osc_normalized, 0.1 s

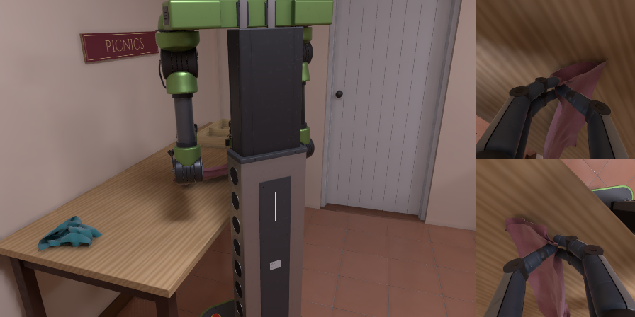R 433 -115 84, 0 0 -100, -100 4 0, 0, tips 0 -7 144, 12 5 147, -12 6 145. L 433 138 84, 0 0 -100, 100 3 0, 0, tips 0 10 144, 12 -3 146, -12 -2 146. Base. Camera -1133 547 726, 86 -37 -34, -41 -91 -3

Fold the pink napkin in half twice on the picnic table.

[0.008, -0.009, 0.052, 0.000, 0.000, 0.000, 1.00, 0.000, 0.000, 0.000, 0.000, 0.000, 0.000, 0.000, 0.000, 0.000, 0.007, -0.002, 0.056, 0.000, 0.000, 0.000, 1.00, 0.000, 0.000, 0.000, 0.000, 0.000, 0.000, 0.000, 0.000, 0.000, 0.000, 0.000, 0.000]
